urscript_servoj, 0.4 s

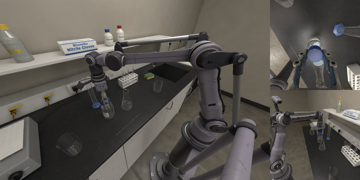R joints -33 29 98 0 90 142, 447 293 137, 0 0 -100, 95 -32 0, 45. Camera 63 421 499, 58 -54 -62, -68 -73 0
servoj([-0.5830, 0.5025, 1.7100, -0.0041, 1.5729, 2.4778])
rq_move(146)

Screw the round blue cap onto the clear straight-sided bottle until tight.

servoj([-0.5828, 0.5125, 1.7359, -0.0043, 1.5732, 2.5223])
rq_move(170)
